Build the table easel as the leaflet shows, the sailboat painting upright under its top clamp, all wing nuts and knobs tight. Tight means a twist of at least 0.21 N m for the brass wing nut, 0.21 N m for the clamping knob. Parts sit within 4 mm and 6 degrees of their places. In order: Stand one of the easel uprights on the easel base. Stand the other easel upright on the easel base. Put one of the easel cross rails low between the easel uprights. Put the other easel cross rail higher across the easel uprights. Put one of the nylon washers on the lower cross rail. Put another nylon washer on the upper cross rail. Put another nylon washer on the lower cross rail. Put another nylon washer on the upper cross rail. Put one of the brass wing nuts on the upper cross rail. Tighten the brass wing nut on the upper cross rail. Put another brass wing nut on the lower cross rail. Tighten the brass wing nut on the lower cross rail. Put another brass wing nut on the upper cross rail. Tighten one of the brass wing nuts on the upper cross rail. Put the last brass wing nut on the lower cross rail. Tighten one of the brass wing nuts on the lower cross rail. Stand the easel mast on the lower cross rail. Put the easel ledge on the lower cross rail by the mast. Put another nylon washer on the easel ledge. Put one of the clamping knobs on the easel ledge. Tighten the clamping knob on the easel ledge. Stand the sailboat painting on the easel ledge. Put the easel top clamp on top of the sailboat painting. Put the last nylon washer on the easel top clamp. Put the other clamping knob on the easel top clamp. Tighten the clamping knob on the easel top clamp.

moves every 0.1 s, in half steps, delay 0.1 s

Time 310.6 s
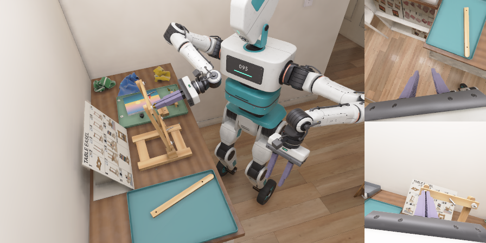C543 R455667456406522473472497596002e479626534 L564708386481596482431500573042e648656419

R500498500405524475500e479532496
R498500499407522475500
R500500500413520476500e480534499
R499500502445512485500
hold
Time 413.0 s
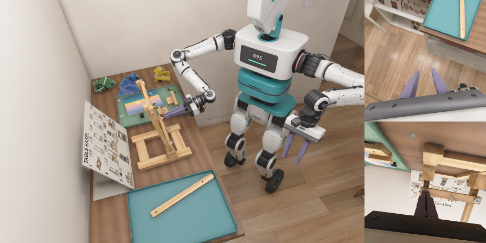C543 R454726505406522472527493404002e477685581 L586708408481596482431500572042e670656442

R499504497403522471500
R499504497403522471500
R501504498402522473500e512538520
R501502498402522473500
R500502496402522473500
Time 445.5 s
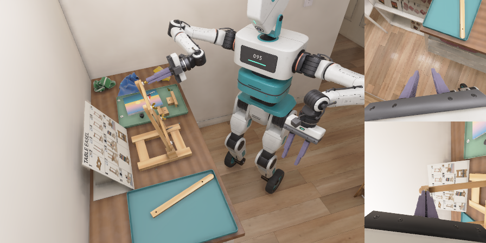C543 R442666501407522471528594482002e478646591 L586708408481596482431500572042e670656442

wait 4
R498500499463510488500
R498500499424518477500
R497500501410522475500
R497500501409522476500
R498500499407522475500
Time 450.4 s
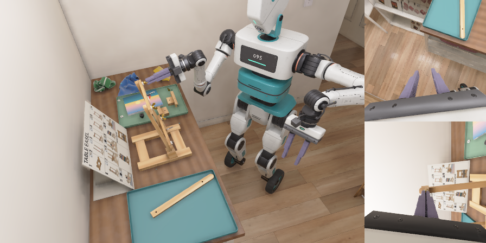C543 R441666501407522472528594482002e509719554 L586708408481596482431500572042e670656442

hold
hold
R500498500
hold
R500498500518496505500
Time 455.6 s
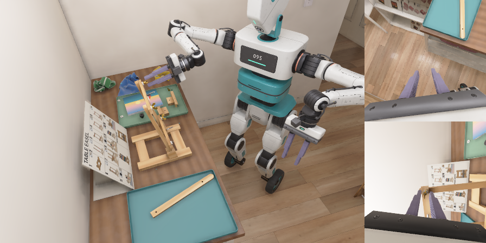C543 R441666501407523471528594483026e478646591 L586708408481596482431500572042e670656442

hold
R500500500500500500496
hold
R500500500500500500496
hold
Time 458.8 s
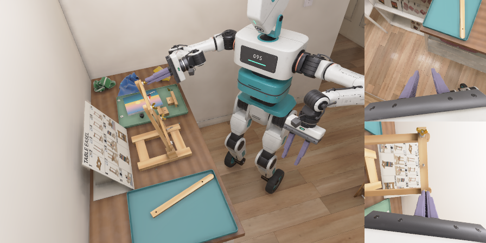C543 R441666502406521471473406521002e476680585 L586708408481596482431500572042e670656442

R498500499403522471500
R498500499402522473500
R500500500402524473500
R501502498404524474500
R500502500404522474500e527548473
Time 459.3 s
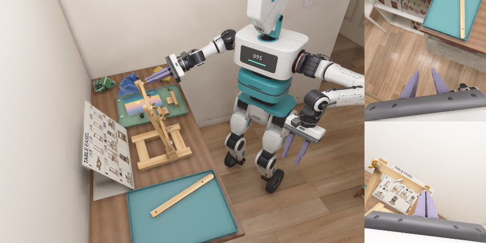C543 R441666501406522473467471590002e480694578 L586708408481596482431500572042e670656442

R500502500402522473500
R500500500402522473500
R501500498404522474500e537546463
R501500498404522474500
R498500499403522471500
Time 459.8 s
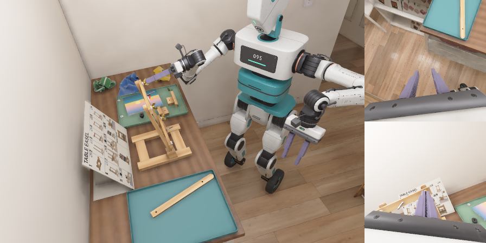C543 R441666501407522472491561579002e490707569 L586708408481596482431500572042e670656442

R498500499403522471500e550534458
R500500500404524474500
R500500500404524474500e555528458
R500500500410520475500
R498500499444512483500
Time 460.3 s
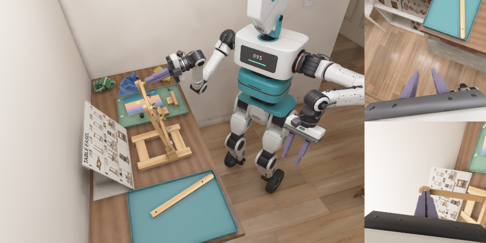C543 R441666501407523472524597499002e504717557 L586708408481596482431500572042e670656442

R500500500480504495500
hold
hold
R498500499500500500500
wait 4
R500500500500500500540
hold
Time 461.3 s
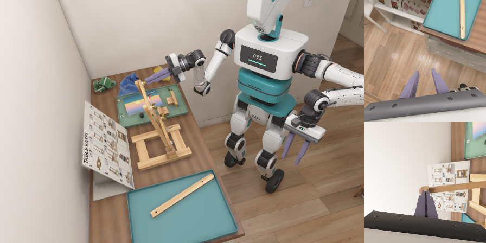C543 R440666501407523472528594482002e509718554 L586708408481596482431500572042e670656442

hold
hold
hold
hold
R500500500504498502500
R501500498538492510500e474492520
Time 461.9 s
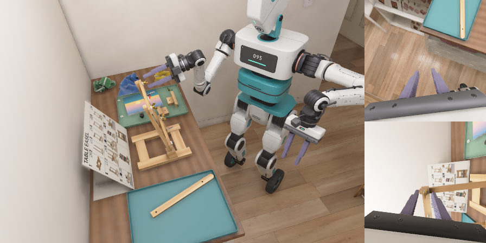C543 R440666501407523472528594482042e509718554 L586708408481596482431500572042e670656442

R501500498574482522500
R500500500594478527500
R500500500598478527500e443468543
R500500500598478527500
R498502499596476526500
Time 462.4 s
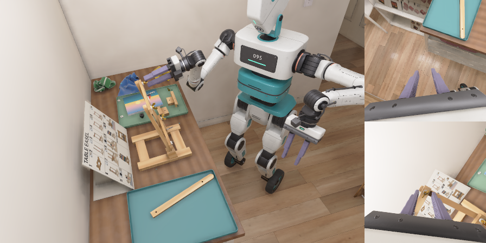C543 R441666501406522472507588547042e497713563 L586708408481596482431500572042e670656442

R500500500596476526500e454456542
R502498501596478526500
R500500500596478526500
R499502497596478526500e465448534
R500502500596478526500
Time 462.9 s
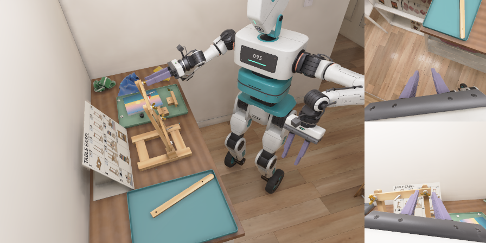C543 R441667501406521472475515596042e485702573 L586708408481596482431500572042e670656442

R499500502598476527500
R500498500598476527500
R500498500596478526500
R500500500596478526500
R500500500596478526500e486446524
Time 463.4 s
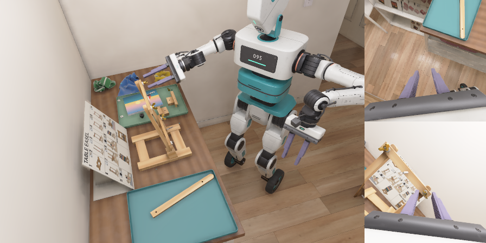C543 R440666502406521472466428560042e478688581 L586708408481596482431500572042e670656442

R501500498596478526500
R501500498596476526500
R500500500598476527500
R501500503598478527500
R502500501596478526500
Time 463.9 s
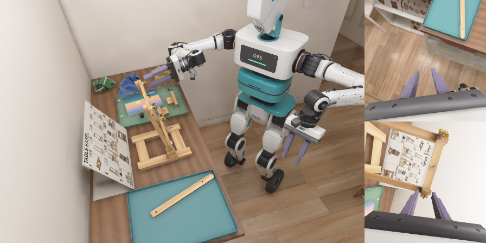C543 R440666502407521471488405471042e475675586 L586708408481596482431500572042e670656442

R500500500596478526500
R500500500596476526500
R500500500598476527500e502454514
R500500500598476527500
R498498499596478526500
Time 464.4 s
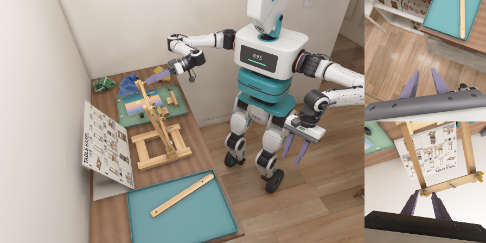C543 R441666501407522471521467408042e475663589 L586708408481596482431500572042e670656442

R500498500596478526500
R501500498597476529500
R501500498598476527500
R500500500596478526500
R500500500596478526500e510456503
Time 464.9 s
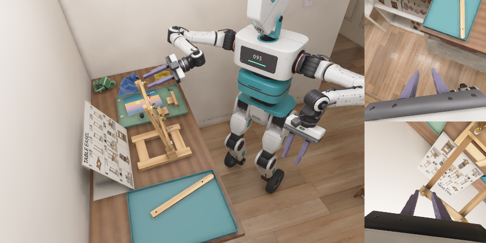C543 R440666501407522471536558427042e476653590 L586708408481596482431500572042e669657442

R500500500592478526500
R500500500561486517500
R500502500522494505500
R500500500
R500500500500500500496
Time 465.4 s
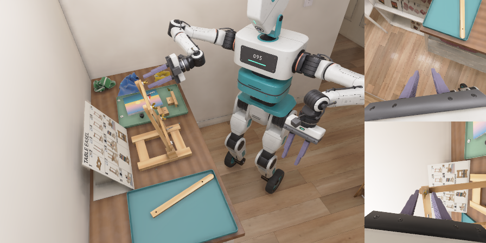C543 R440666501407523472528594482042e478645591 L586708408481596482431500572042e670656442

hold
R500500500
hold
hold
R500500500500500500496
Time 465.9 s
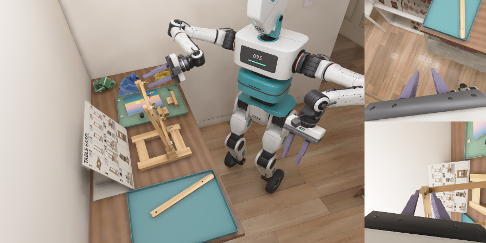C543 R440666501407523472528594482038e478645591 L586708408481596482431500572042e670656442

hold
R500500500500500500496
hold
R500500500500500500496
hold
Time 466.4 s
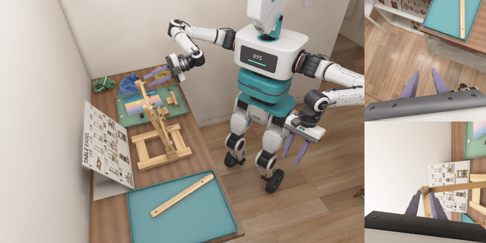C543 R440666501407523472528594482030e478645591 L586708408481596482431500572042e670656442

R500500500500500500496
hold
R500500500500500500496
hold
R500500500500500500496
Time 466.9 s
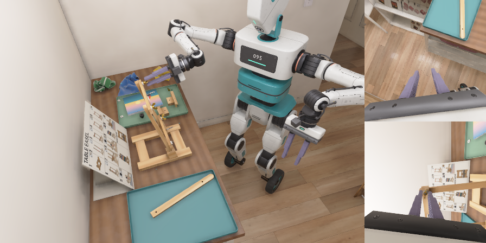C543 R440666501407523472528594482018e478645591 L586708408481596482431500572042e670656442

hold
R500500500500500500496
hold
R500500500500500500497
hold
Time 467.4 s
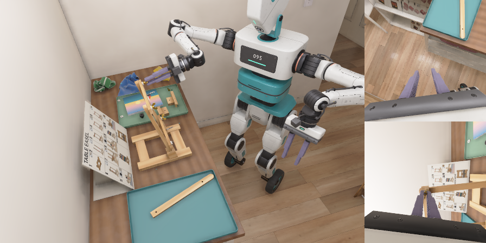C543 R440666501407523472528594482010e478645591 L586708408481596482431500572042e670656442

R500500500500500500497
hold
hold
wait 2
R500500500459510488506
R502500501418518476500
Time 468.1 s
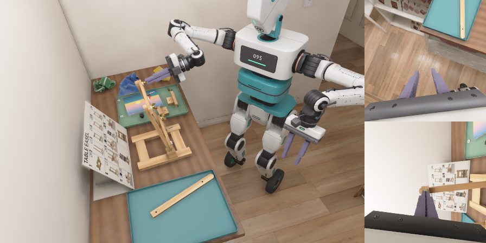C543 R440666501407523472528594482002e478645591 L586708408481596482431500572042e670656442

R500500500402522473500
R500500500402522473500
R498500499403522471500
R498500499404522472500
R498500499404524474500e495532493
